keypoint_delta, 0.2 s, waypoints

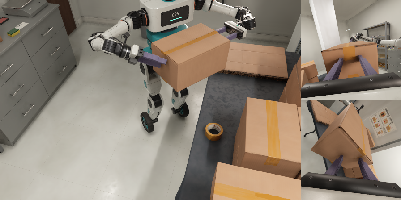R 11 745 976, 90 44 2, 37 -72 -58, 63. L 309 742 1167, -84 0 -54, -54 0 84, 64. Base. Camera 1248, -4 71 70, 100 6 0

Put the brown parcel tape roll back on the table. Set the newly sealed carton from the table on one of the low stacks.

R514500506498501510503495506 L488501496503500495498499503 B499500491
